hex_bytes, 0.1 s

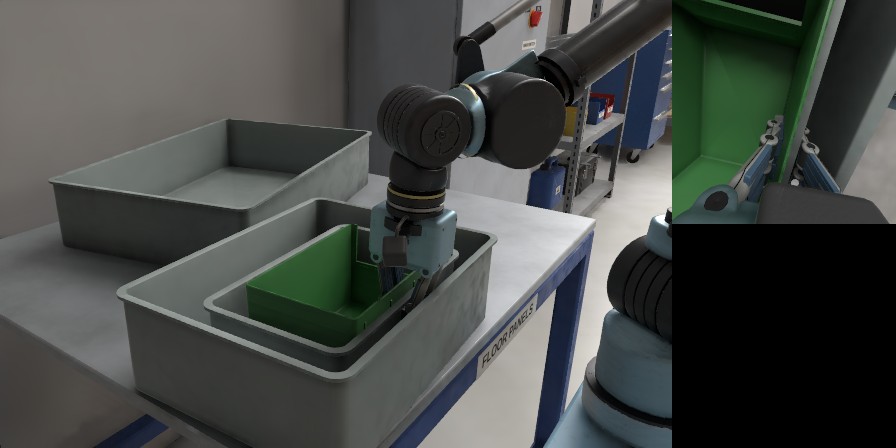R 82 384 641, -3 100 3, 84 4 -54, 8. Camera 448, 0 36 93, 100 0 0

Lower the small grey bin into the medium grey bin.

7F87F88087E47EE803CE1
